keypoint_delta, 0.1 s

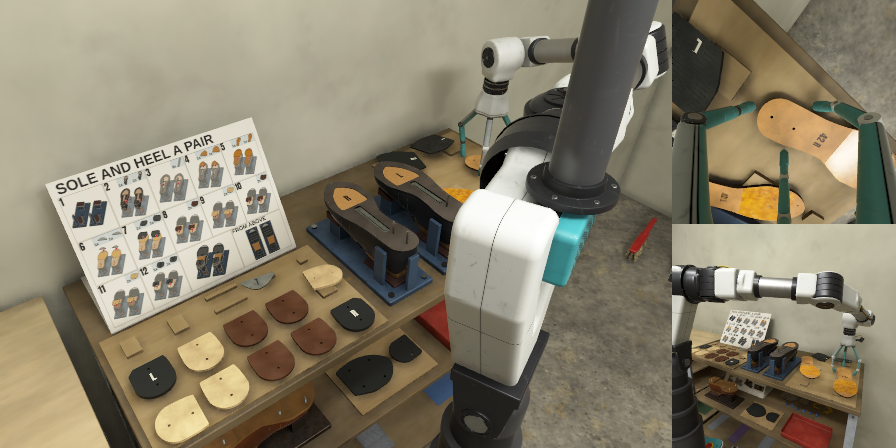R 388 796 1271, 0 100 0, 72 0 -69, 98, tips 0 -55 200, 48 28 200, -48 28 200. Base. Camera 823, 0 62 78, 100 0 0

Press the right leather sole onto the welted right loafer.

R499504500496500504503500498t500500500i500500500m500500500 B500500500
